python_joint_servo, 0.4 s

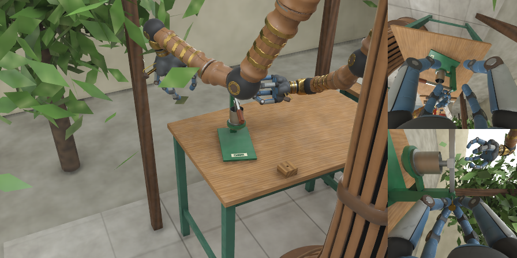R joints -46 16 75 53 76 -82 -77, 653 -17 1010, 46 89 -1, 63 -32 71, 13, tips 0 -17 178, 16 0 179, 0 15 178, -16 -1 179. L joints 21 22 -3 87 21 -112 -142, 670 338 1119, 2 -33 -95, 67 71 -23, 80, tips 0 50 179, 50 -1 179, 0 -50 179, -50 0 179. Torso joints 713. Base. Camera -641 1019 1854, 74 -41 -54, -51 -86 -4
right.servo_j([-0.812, 0.275, 1.313, 0.932, 1.330, -1.435, -1.341])
right.gripper.move(0.013)
right.move_thumb(0.000, -0.017, 0.178)
right.move_index(0.016, 0.000, 0.179)
right.move_middle(0.000, 0.015, 0.178)
right.move_ring(-0.016, -0.001, 0.179)
left.servo_j([0.359, 0.384, -0.061, 1.523, 0.375, -1.960, -2.473])
left.gripper.move(0.080)
left.move_thumb(0.000, 0.050, 0.179)
left.move_index(0.050, -0.001, 0.179)
left.move_middle(0.000, -0.050, 0.179)
left.move_ring(-0.050, 0.000, 0.179)
torso.move(0.713)
base.move(0.000, 0.000, 0.000)

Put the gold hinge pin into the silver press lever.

right.servo_j([-0.805, 0.284, 1.308, 0.920, 1.324, -1.429, -1.347])
right.gripper.move(0.000)
right.move_thumb(0.000, -0.007, 0.172)
right.move_index(-0.001, -0.001, 0.169)
right.move_middle(0.000, 0.004, 0.172)
right.move_ring(-0.001, -0.001, 0.171)
left.move_thumb(0.000, 0.049, 0.179)
left.move_ring(-0.050, 0.001, 0.179)
